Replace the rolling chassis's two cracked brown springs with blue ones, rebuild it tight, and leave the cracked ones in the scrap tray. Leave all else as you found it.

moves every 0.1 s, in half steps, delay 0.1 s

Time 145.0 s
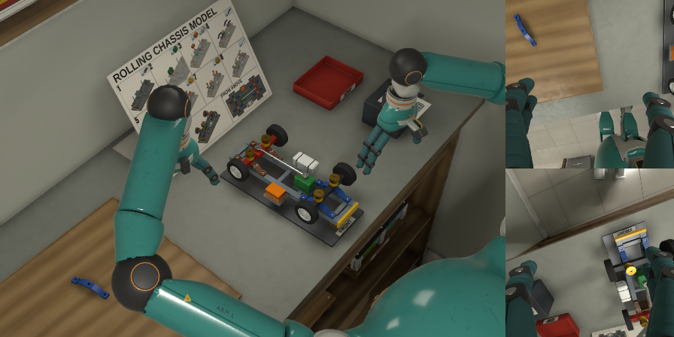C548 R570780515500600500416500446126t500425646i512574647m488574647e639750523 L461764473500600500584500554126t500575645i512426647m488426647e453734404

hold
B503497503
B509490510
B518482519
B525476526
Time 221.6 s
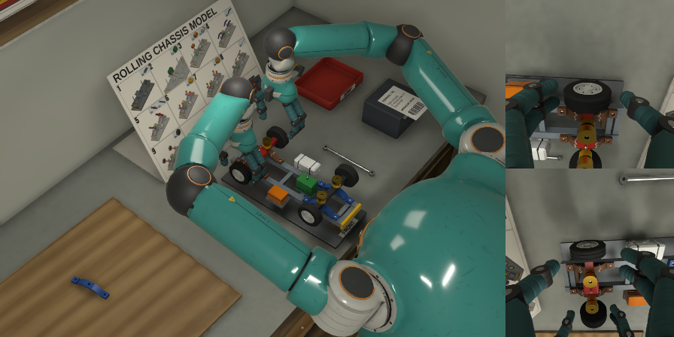C548 R511796555500600500578500437073t500454645i512545646m488544646e581754573 L487807528500600500422500562074t500546645i512455646m488455647e469742456

R500500500
hold
R500500498500502500500t500505500i500496500m500496500
R505496492500514500500t500512500i500488500m500488500
R511492483500528500500t500512500i500488500m500488500
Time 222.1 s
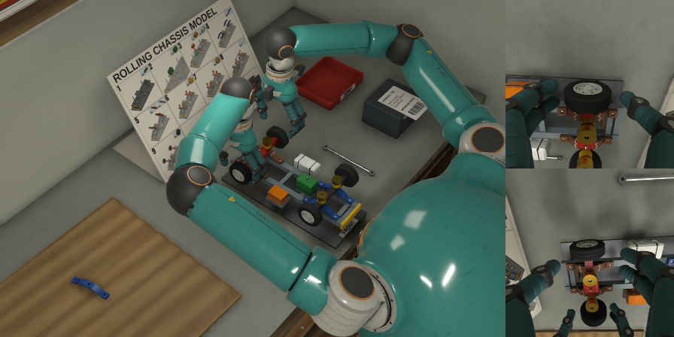C548 R511796555500600500577500436069t500457645i512543647m488543646e581754573 L487807528500600500422500562074t500546645i512455646m488455647e469742456

R512492477500534500500t500512500i500488500m500488500
R514496475500534500500t500512500i500488500m500488500
R516496473500534500500t500512500i500488500m500488500e508488501
R516494473500534500500t500512500i500488500m500488500 Le502494500
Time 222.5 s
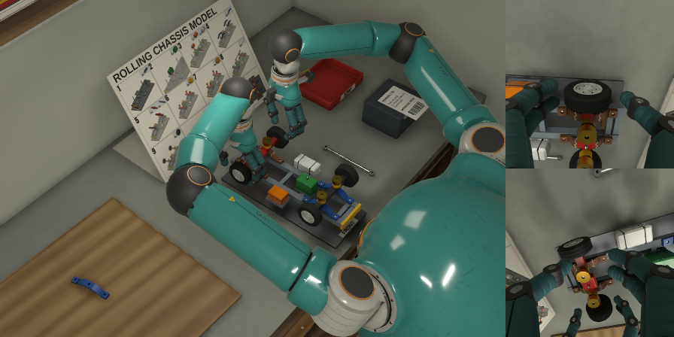C548 R514795550500600500558500419039t500472646i512528647m488528646e583753574 L487807528500600500422500562074t500546645i512455646m488455647e469742456

R514494473498534500500t500512500i500488500m500488500
R514494473498534500500t500511500i500488500m500488500
R514498475500534498500t500504499i500497499m500497499
R514494475500534498500t500512495i500491497m500491497
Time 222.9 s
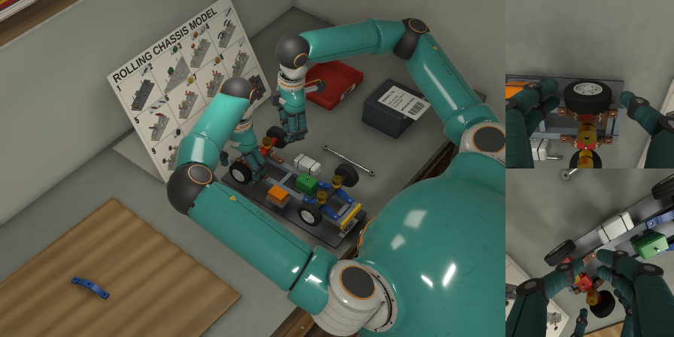C548 R517793544500600500536500407011t500486646i512514647m488514647e584750574 L488807528500600499422500562074t500546645i512455646m488455647e469741456

R516494475500534500500t500502500i500498500m500499500
R516494475500534500500t500510497i500492498m500492498
R516494475500534500500t500515493i500487495m500487495
R516496473498534500500t500500501i500499500m500500501
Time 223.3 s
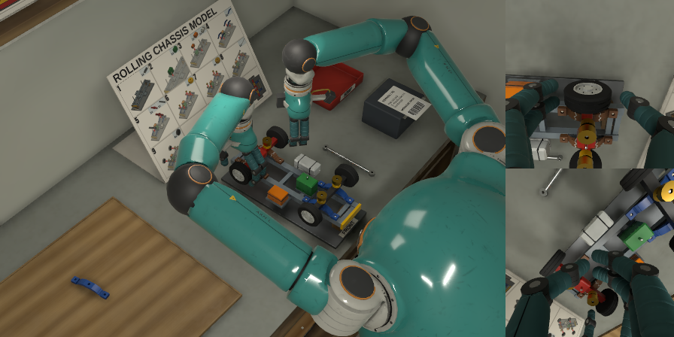C548 R520792539500600500511500401000t500494643i512509645m488509645e585748574 L488807528500600500422500562074t500546645i512455646m488455647e469741456

R516496473498534500500t500492504i500504503
R514496475500534500500i500505503
R514496475500534500500
R512500473500534500500
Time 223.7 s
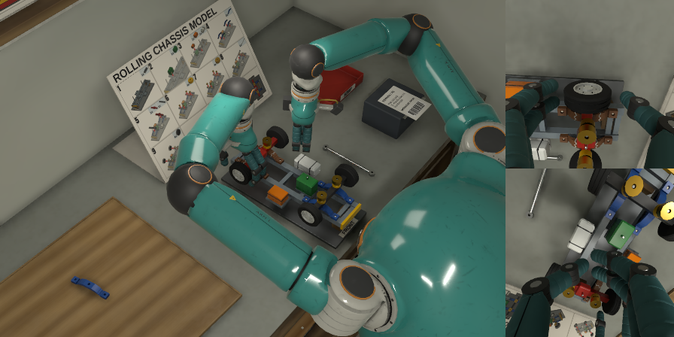C548 R524791533500600500485500401003t500490645i512510647m488510646e585747573 L488807528500600500422500562074t500546645i512455646m488455647e469741456

R510506471500536500500
R505514469498534498500e492492495
R505520469498534498500
R505522469500534500500
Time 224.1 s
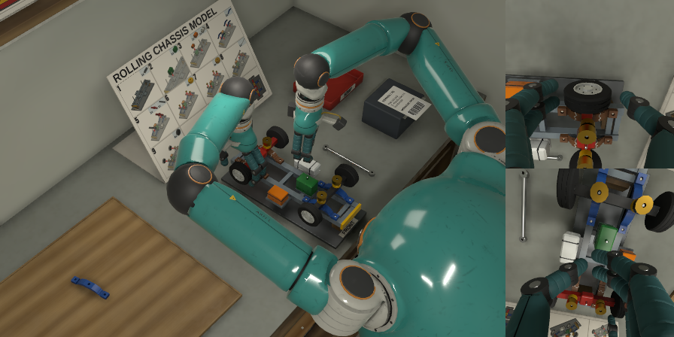C548 R526793527500600500460500408004t500489646i512510647m488510646e584745573 L487807528500600500422500562074t500546645i512455646m488455647e469741456

R505522469500534500500
R502520474500532500500
R500518482500520500500
R501516490500508500500
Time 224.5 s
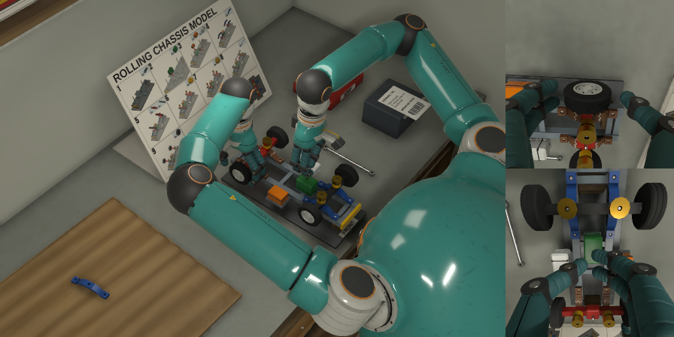C548 R526798521500600500439500421004t500489646i512510647m488510646e582745571 L487807528500600500422500562074t500546645i512455646m488455647e469741456

R502514496
R500514500
R500514500
R500514500
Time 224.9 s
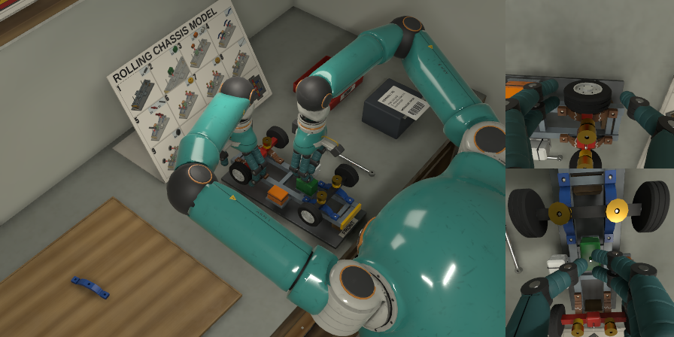C548 R527801520500600500438500422004t500489646i512510647m488510646e581747571 L488807528500600500422500562074t500546645i512455646m488455647e469741456

R500510500
R500508500
hold
hold
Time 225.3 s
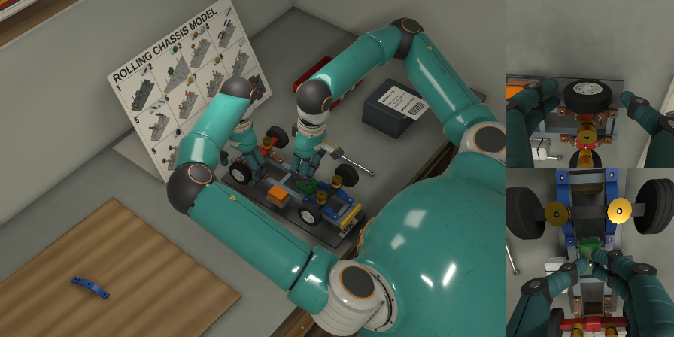C548 R527803520500600500438500421004t500489646i512510647m488510646e580748572 L488807528500600500422500562074t500546645i512455646m488455647e469741456

hold
R500502502 L500502500
R500506502 L500506500
R500508500 L500508500
R500510500 L500506500
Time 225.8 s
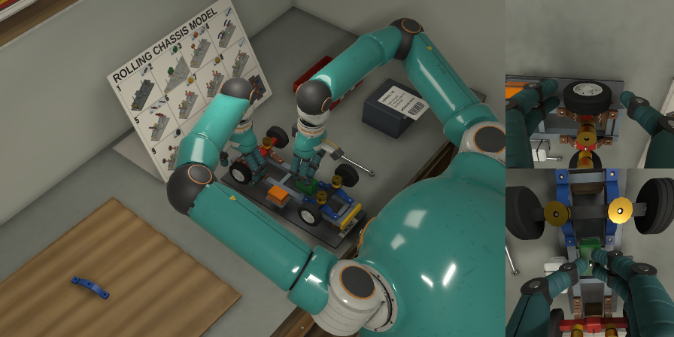C548 R527803520500600500438500421004t500489646i512510646m488510646e581749572 L487808528500600500422500562074t500546645i512455646m488455647e469741456

R500512500 L500506500
R500514502500500500500 L500506500
R500516502m500502501 L498506500
R502520502i500502502 L498506500
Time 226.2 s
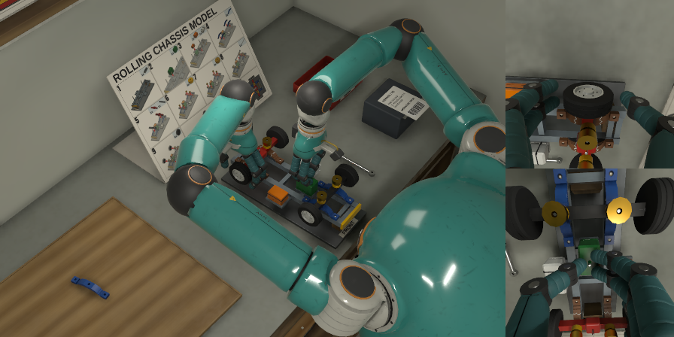C548 R526804520499600500438499422004t500488646i512509646m488509646e581749572 L488809528500600500422500562074t500546645i512455646m488455647e469742456

Rm500502502
Rt500502499i500503502m500503502
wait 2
Ri500504503m500504503
hold
Rt500503499i500505503m500505503 L498500502
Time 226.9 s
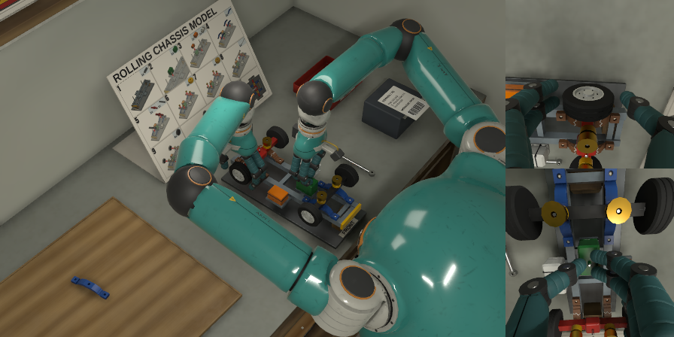C548 R526804520499600499438499422004t500487646i512508646m488508646e581749572 L487810528500600500422500562074t500546645i512455646m488455647e469742456

Rt500504499
Ri500506503m500506503 L498500502
hold
Rt500504499m500507503
Rt500504499i500506503 Lt500496500i500505500m500504500
Ri500507504 Lt500488500i500512500m500512500
Rt500504499 Lt500488500i500512500m500512500
Rm500507504 Lt500493500i500506500m500507500
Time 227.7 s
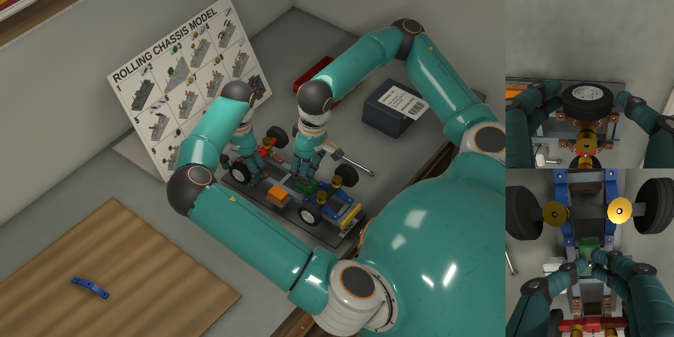C548 R527804520499600499438499422004t500488646i512509646m488509646e581749572 L487810528500600500422500562061t500539645i512462646m488461647e469742456

Ri500507504 L498500502t500494499i500506499m500505499
Rt500504498m500508504 Lt500484496i500514498m500513498
Ri500508504 Lt500472491i500523495m500522495
Lt500471490i500524494m500524494
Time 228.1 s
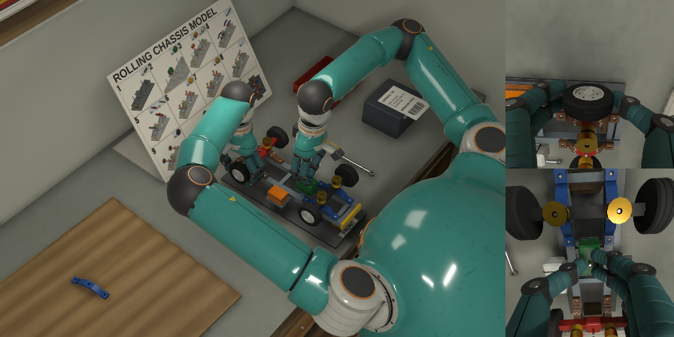C548 R527804520499600499438499422004t500488646i512509646m488509646e581749572 L487810528500600500422500562049t500533645i512465646m488469646e469742456

Lt500469489i500530492m500521494
Rt500505498m500509503 Lt500473491i500528493m500516496
Ri500509504 Lt500476493i500524495m500514497
Lt500478494i500522496m500512498
Lt500480495i500520496m500510498
Rm500509504 Lt500482495i500519496m500509498
Ri500509504 L500498500t500483496i500518497m500507498
R500522500m500510504 L500494500t500484496i500517497m500506498
R500524500 L500492500i500518497
L500490500t500485497m500505499
R500526502i500510504 L500488500i500517497
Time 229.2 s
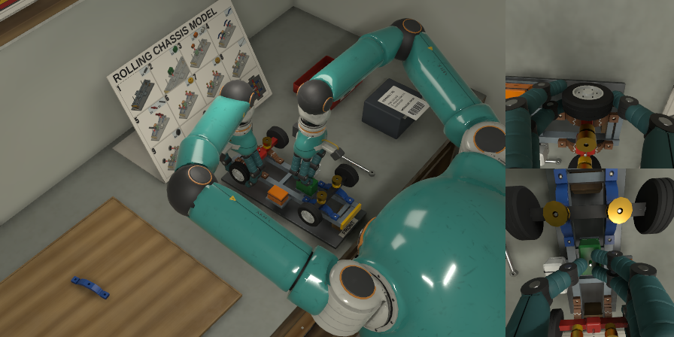C548 R527804520499600499438499422004t500489646i512510646m488510646e581749572 L487810528500600499421500562047t500533645i512465647m488472646e469742456

L498486500
L498486500t500485496i500514497m500504499
Rt500504498 L498484502t500486497m500503499
Rm500511504 Lt500488497i500513498m500502499
Li500512498m500504499
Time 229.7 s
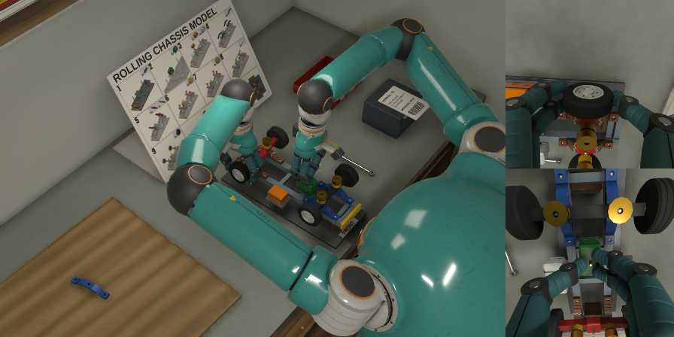C548 R527804520499600499438498421004t500489646i512510646m488510646e581749572 L487809528500600499421500562047t500533646i512465647m488472647e469742456

Lt500489498i500512498
Rt500504498 Lm500504498
Ri500510505
R500522502i500511505 L498492500t500490497
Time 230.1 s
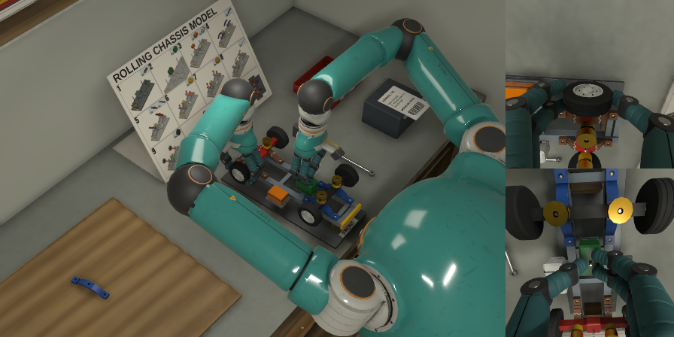C548 R527804520499600499438498421004t500489645i512510646m488510646e581749572 L487808528499600500421500562049t500533646i512464648m488471647e469741456

R500516502 L498496500
R500512502m500511504 L498500500t500489497m500506498
R500508500t500501500i500510504 L498500500t500487497i500515497m500507498
R498508500t500497501 L498500500t500484496i500517496m500509498
Rt500497502 Li500518496m500510498
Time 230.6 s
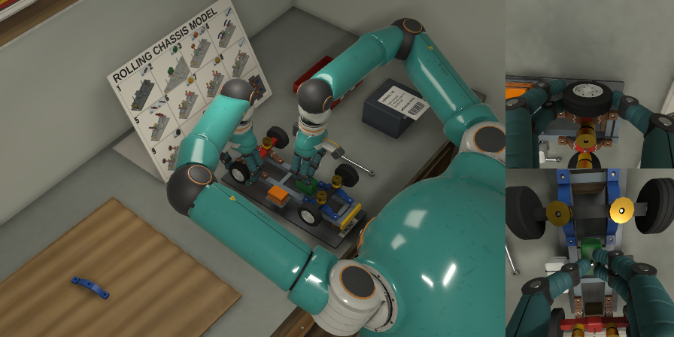C548 R527803520500600499438499422003t500492644i512512648m488513648e581749572 L487809528500600500421500562048t500533645i512464648m488471646e469741456

Rt500497501m500507502
Ri500508503 Li500517496
Ri500507502m500506502 Lt500488497i500513497m500507498
Lt500496499i500504499m500502499
Rm500505502 Lt500501500i500499500m500499500
Rm500504501 Lt500502500i500498500m500498500
Ri500506501 Lt500503500i500497500m500496500
Rm500503501 Lt500504500i500496500m500495500
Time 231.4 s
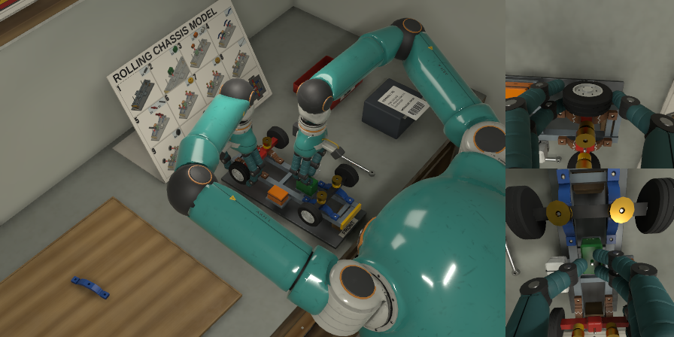C548 R527803520500600500438499421006t500489645i512512648m488513648e581749572 L487808528500600500422500562052t500535646i512461647m488470647e469741456

Lt500510500i500491500m500484500
Ri500505502m500503501 Li500494500m500483500
Ri500504502 Lt500506500i500498499m500483499
Rm500502501 Lm500494499
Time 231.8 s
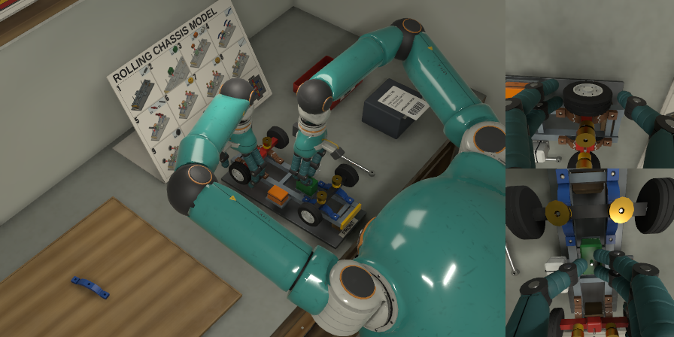C548 R527803520499600500438499421007t500489645i512512647m488512647e581749572 L487808528500600500422500562071t500544646i512454647m488456647e469741456

Ri500503501 Lm500501500
Rm500502501 Li500501500m500504501
Rm500501501
Ri500503502 L498496500m500502500
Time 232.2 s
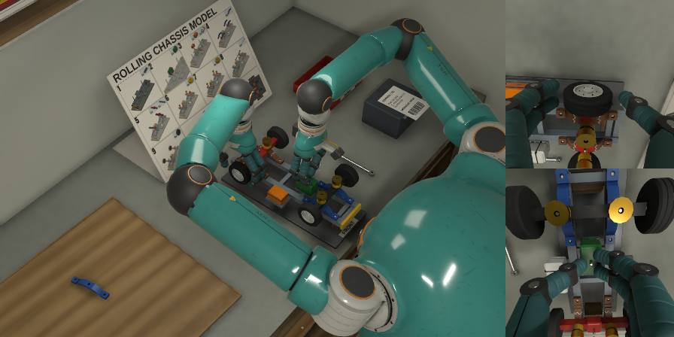C548 R527803520499600500438499421006t500489645i512512647m488512647e581749572 L487808528500600500422500562072t500545646i512456647m488455647e469741456

Ri500502502 L498488500
Rm500501501 L500478500
Rm500501501 L500472500
Ri500502501 L498468502
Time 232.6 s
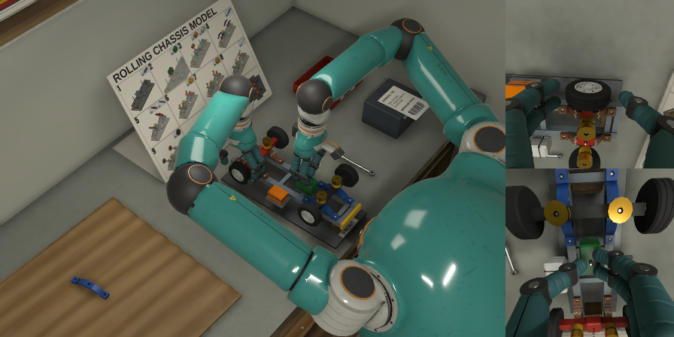C548 R527803520499600499438499421005t500489645i512511647m488511647e581749572 L487805528500600500422500562071t500545646i512456647m488456646e469740456

L498470502
Rm500501500 L502474504
L504478506
Ri500502501m500501500 L504488506
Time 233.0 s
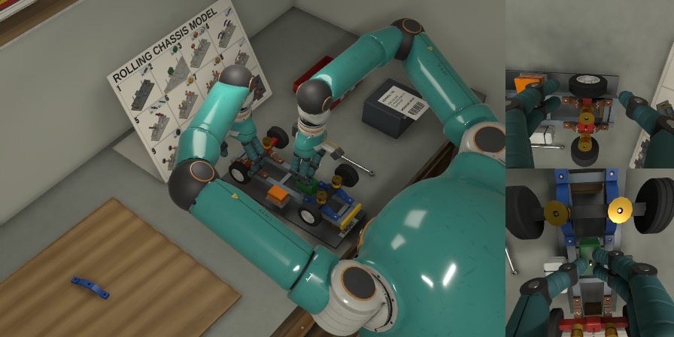C548 R527803520499600499438499421005t500489645i512511647m488511647e581749572 L487799528500600500422500562071t500545646i512456647m488456646e470738456

Ri500501501m500500501
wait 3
Rm500501500
Rm500500499
Rm500500499
Ri500501500 L500502502
hold
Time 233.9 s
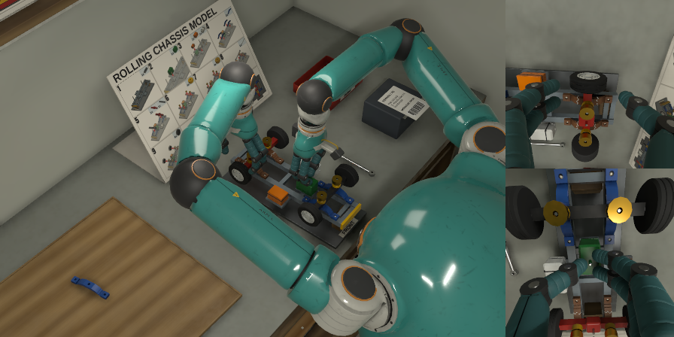C548 R526803520499600499438499421005t500489645i512511647m488510646e581749572 L488798529500600500422500562071t500545646i512456647m488456646e471737456

hold
L505496508t500496500i500504500m500504500
Rt500502500i500498500m500499500 L511494515t500495500i500505500m500505500
Rt500505498i500495498m500496499 L516494521i500505500m500505500
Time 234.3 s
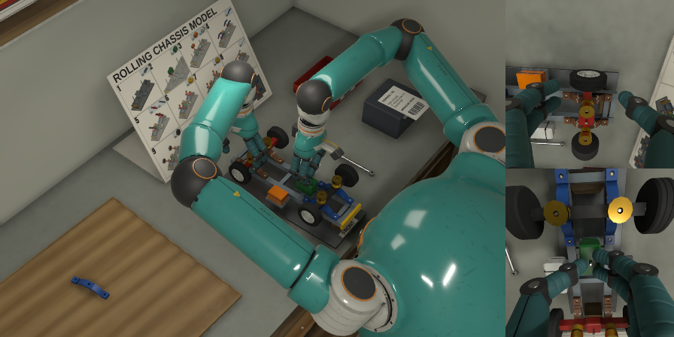C548 R527803520500600500438499421005t500489645i512511646m488510646e581749572 L489797530500600500422500562068t500543646i512458647m488458646e471737457

Rt500509496i500492497m500493497 L514494523t500495500i500505500m500505500
L514494521t500495500i500505500m500505500
Rt500504498i500496499m500497499 L516496519t500495500i500505500m500505500
R500502498t500494503i500505502m500505502 L509498511t500495500i500505500m500505500
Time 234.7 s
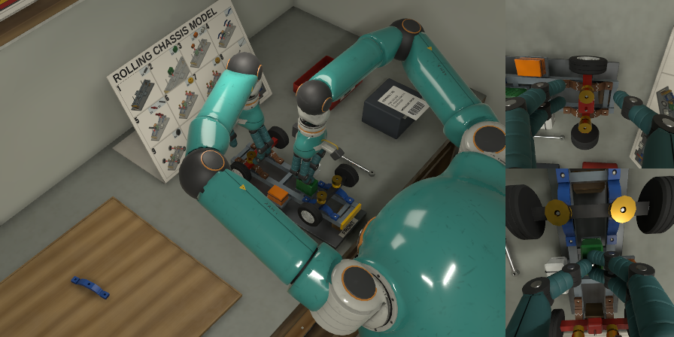C548 R527804521500600500438500422000t500494643i512505644m488505644e581749572 L492796534500600499422500562056t500537646i512464647m488463646e475737461

Rt500493504m500505503 Lt500495500i500505500m500505500
Rt500492504i500505502 Lt500495500i500505500m500505500
Rt500492504i500504502m500503502 Lt500495500i500505500m500505500
Ri500501501m500503501 L504502506t500495500i500506500m500505500
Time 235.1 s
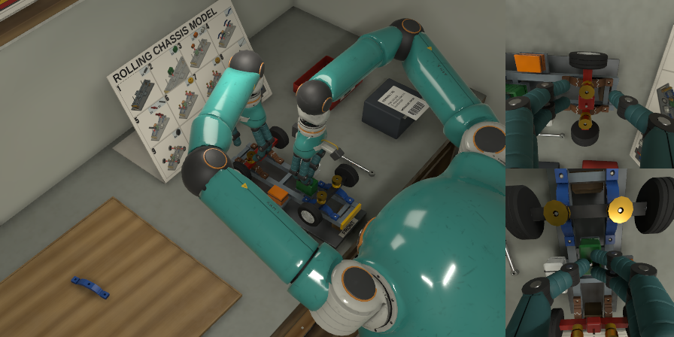C548 R527804520500600500438500421001t500491645i512509646m488508646e581749572 L492796535500600500422500562045t500531646i512469647m488469647e476737463

Rt500493503 L507504509t500495500i500506500m500505500
Rt500493502 L505508508t500495500i500506500m500505500
Rt500492502i500501500 L500510504t500495500i500506500m500505500
L500510502t500495500i500506500m500505500
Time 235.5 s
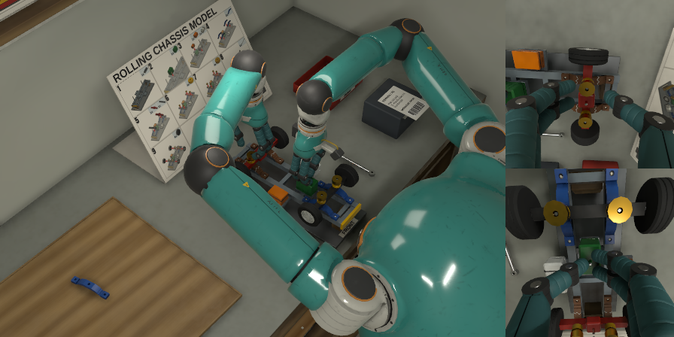C548 R526803520499600500438499421003t500490645i512510647m488510647e581749572 L493797536500600500422500562033t500525646i512476647m488475647e476737464

L500510502t500495500i500506500m500505500
L500510500t500495500i500506500m500505500
Lt500495500i500506500m500505500
Rt500497501 L500502500t500495500i500506500m500505500
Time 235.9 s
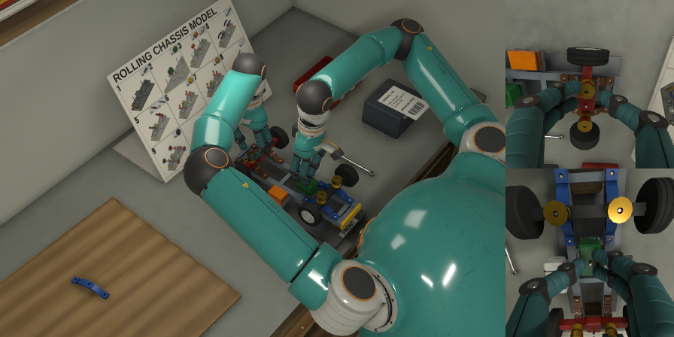C548 R526803520499600500438499421008t500485647i512510646m488510646e581749572 L494799537500600500422500562021t500519646i512483647m488480647e476738464

Rt500504499 Lt500495500i500506500m500505500
Rm500501501 Lt500495500i500503500m500505500
Rt500504499i500500501 Lt500495500i500501499m500505500
L498502502t500495500m500505500
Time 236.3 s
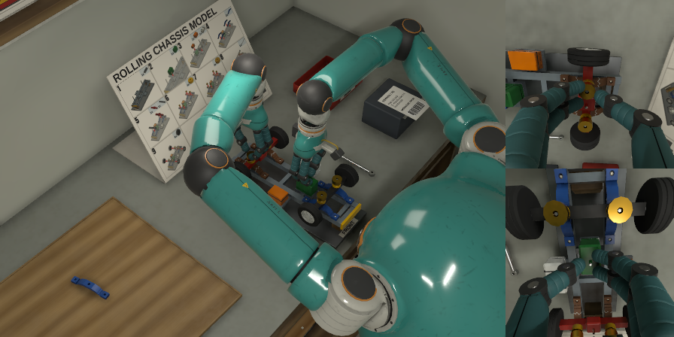C548 R527803520499600500438499421007t500487646i512511646m488510646e581749572 L494799536500600500422500562010t500513646i512486648m488486647e476738464

Lt500495500m500505500
Lt500495500m500505500
Lt500495500m500505500
L500500500t500495497i500505498m500504498
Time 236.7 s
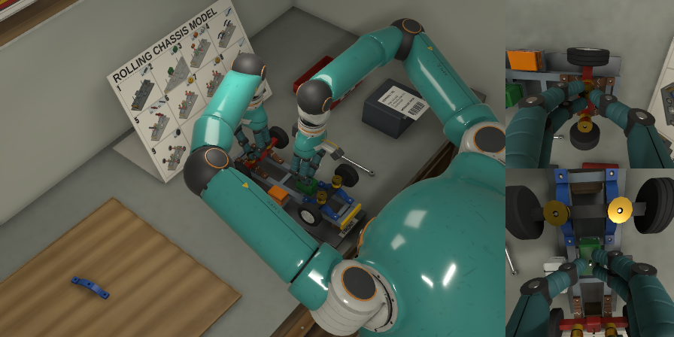C548 R527803520499600500438499422005t500488646i512510647m488510647e581749572 L493799537500600500422500562002t500507646i512486647m488491647e476738464

hold
Lt500496497i500507498m500504498
Lt500496499
Lt500496499i500504499m500504499
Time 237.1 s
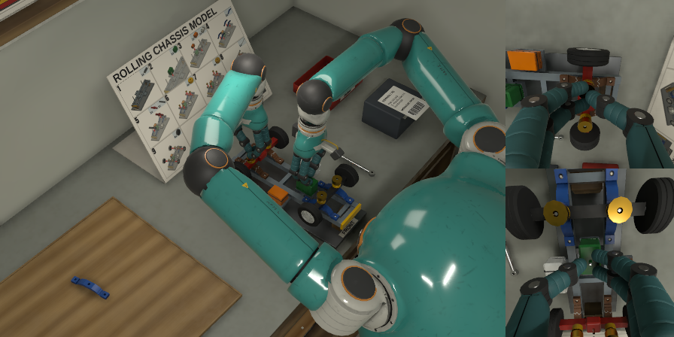C548 R527803520499600499438499422005t500488646i512510647m488510647e581749572 L493799537500600500422500562000t500503643i512491645m488494645e476738464

Lt500495499i500503500m500504499
Lt500495498i500504499m500505498
Lt500494497m500506498
Lt500493497i500505498m500507498
Lt500493496i500506498m500507497
Lt500492496m500508497
L500504502t500491495i500507497m500508496
L500508502t500490495i500507497m500509496
L500510500i500508497m500509496
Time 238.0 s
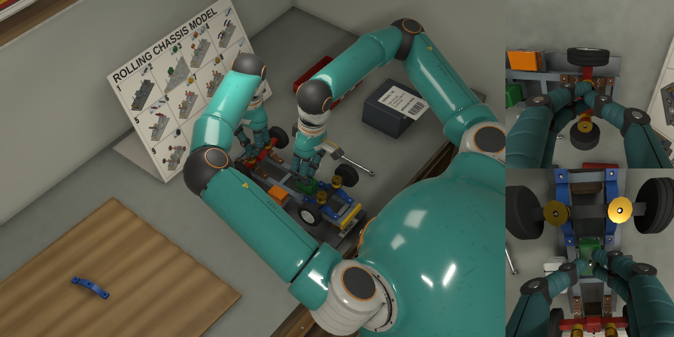C548 R527803520499600500438499422005t500488646i512510647m488510647e581749572 L494799537500600500422500562000t500501643i512494645m488495646e476738464

L500512500t500489494i500508496m500510496
L500516500t500488493i500509496
L500520502m500511495
L500524502t500487493i500510496
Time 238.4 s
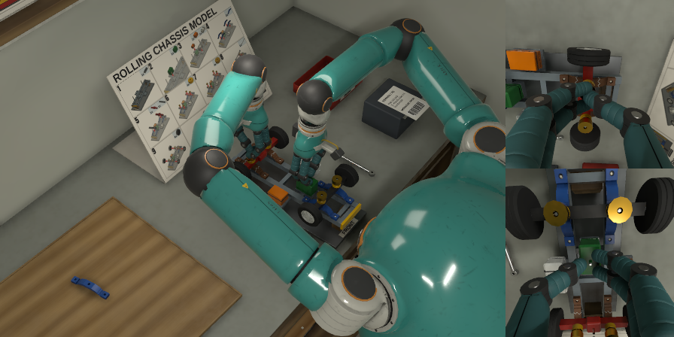C548 R527803520499600500438499422005t500488646i512510647m488510647e581749572 L494800536500600500422500562000t500501643i512495645m488496645e476739464

L500526502t500486492i500510495m500512495
L498530500i500511495
L498534500t500485491m500513494
Ri500501500 Li500512495
Lt500484491m500514494
Lt500486492i500510495m500512495
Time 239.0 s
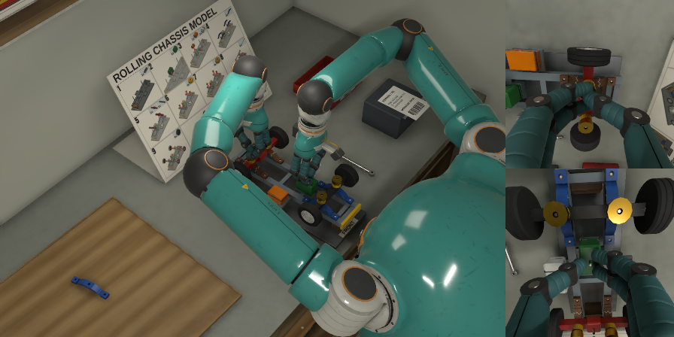C548 R527803520499600500438499422005t500488646i512510646m488510647e581749572 L494800536500600501422499562000t500500642i512495644m488496644e476739464

Rm500502500 Lt500490495i500507497m500509497
Lt500494498i500504499m500505499
L498534502498490500500t500498500i500501501m500502500
L498534502498478498500t500500501i500499501m500501501
Rm500501501 L498534500498474498500t500499500i500500501m500502500
Ri500501501 L498534500496474500500t500498500i500501500m500503500
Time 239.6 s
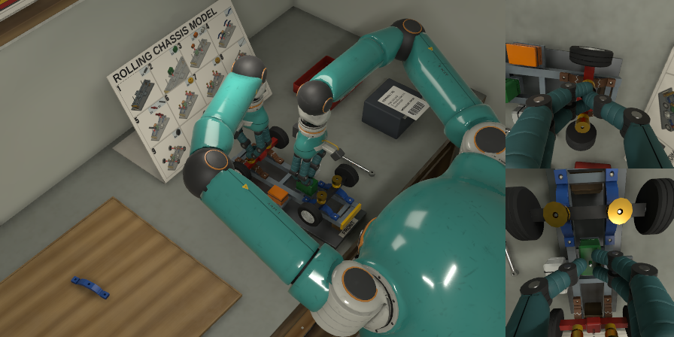C548 R527804520499600500438499422005t500488646i512510646m488511646e581749572 L494800536500600501416499554000t500500643i512495644m488495644e476739464

L498534500496474500500t500497499m500504500
L498534500498472498500t500496499i500502500
L498534500498472498500t500495498i500503499m500506499
Ri500501501 L498534500496472500500t500497499i500501500m500504499
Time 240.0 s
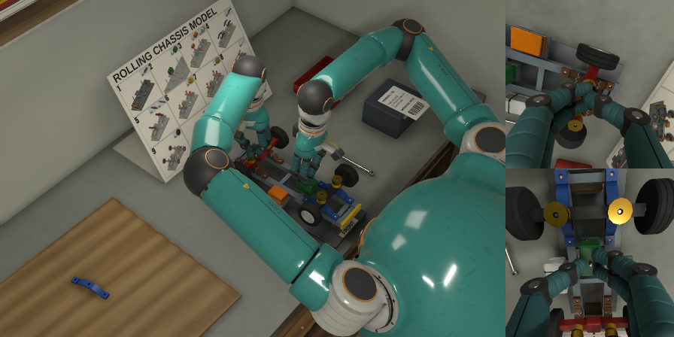C548 R527803520499600500438499422005t500488646i512510646m488511646e581749572 L494800536500600501407500537000t500501643i512495644m488495645e476738464

Rm500501501 L498534500496472500500t500499500i500499501m500503500e502502504
L498534498498472500500t500498500i500500501
L498534498498474500500m500504500
L496534498496474498500t500496499i500501500m500505499
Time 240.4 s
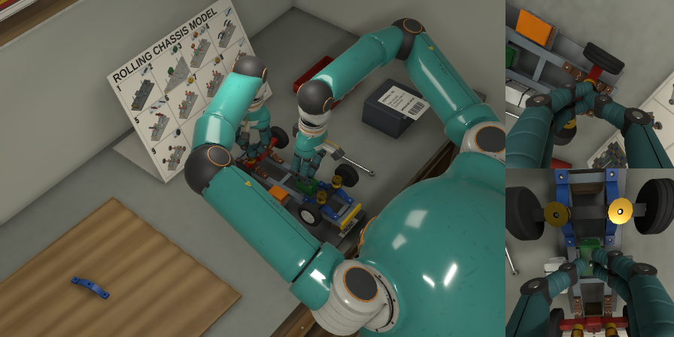C548 R527803520499600500438499422006t500488646i512510647m488511647e581749572 L494800536500600502402499518000t500501643i512495644m488494645e477736463

L496534498496472498500i500502500
L498534498496472500500t500495498i500502499m500506499
Rm500500501 L498534498496472500500t500494497i500503499m500507498
L498534498496474498500t500493497i500504499
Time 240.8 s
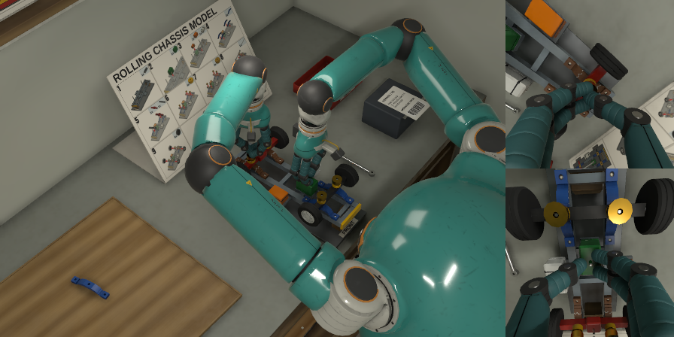C548 R527803520499600500438499422005t500488646i512510647m488511647e581749572 L494800536500600501400500498000t500501643i512496644m488495645e477736463

L496534498496484498500t500496499i500501500m500505499
hold
Lt500499501i500499501m500503501
Ri500502501
hold
L496528498t500499500
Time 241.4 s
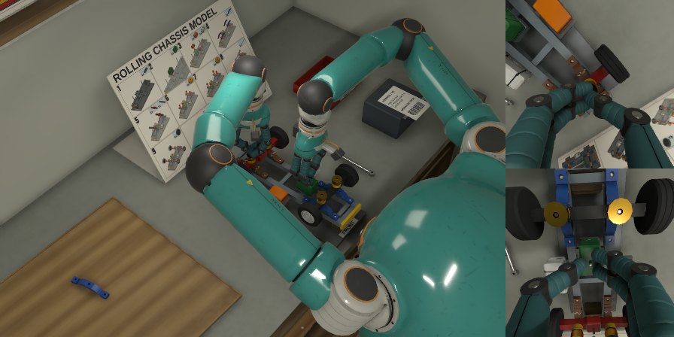C548 R527803520499600500438499422005t500488646i512510647m488510647e581749572 L494800536500600501401501489000t500501643i512495645m488495645e477735464

L496522498
Rm500501500 L496516498
L496508498m500502500
L496502498t500498499m500503499
L496496498t500497499i500502500
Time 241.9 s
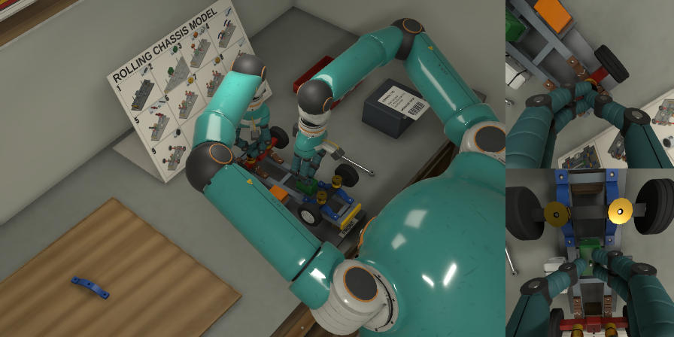C548 R527803520499600500438499421006t500488646i512510647m488511647e581749572 L494799536501600500401501489000t500502644i512494645m488495646e477735464

Rm500499500 L498490498t500496498i500503499m500505498
L498486500t500495497i500504498
L500492502t500494497i500504498m500506498
Lt500493497i500505498m500506498
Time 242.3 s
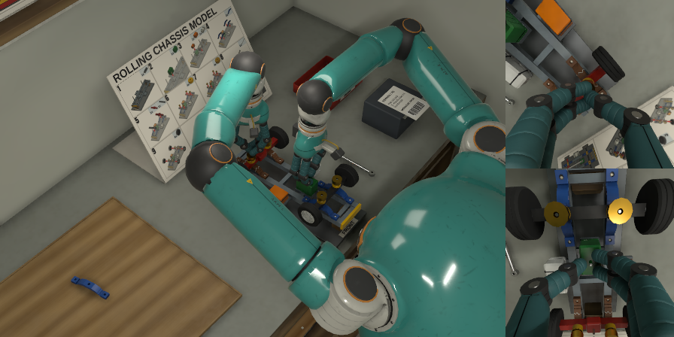C548 R527803520499600500438499421005t500488646i512510647m488511647e581749572 L493797536500600500401500489000t500501643i512495645m488495646e477734463

L500502502500500500500t500493497i500505498m500507497
Lt500492496i500506498m500508497
hold
Ri500502500 Lt500499498i500501499m500502498
L500504500t500513501i500490500m500490500
Lt500521502i500484501m500483501
Lt500521502i500484501m500483501
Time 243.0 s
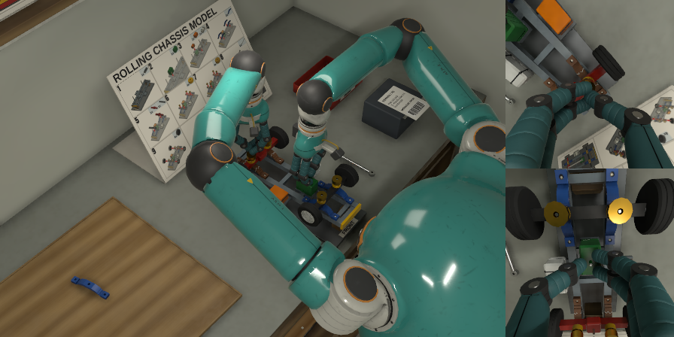C548 R527803520499600500438499421006t500488646i512511646m488510647e581749572 L493797536500600500401500489000t500503643i512494645m488495645e478734463

Lt500513501
Ri500501501
hold
hold
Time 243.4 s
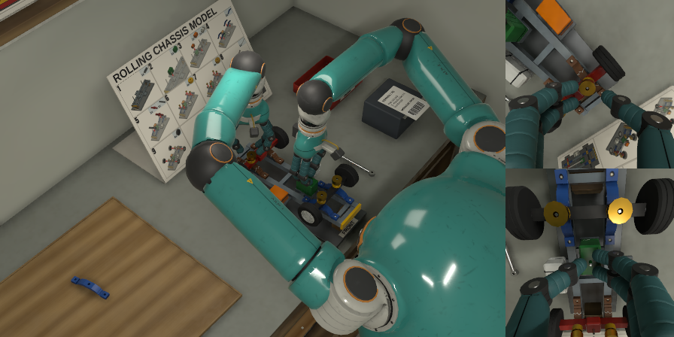C548 R527803520499600500438499421006t500488646i512511647m488510647e581749572 L493797536500600500401500489029t500524645i512478646m488478646e478734463

Ri500500501
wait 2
L500500500500508500500t500501500i500499500m500499500
L500502500500516500500
L500502502500524500500
L500502502500530500500
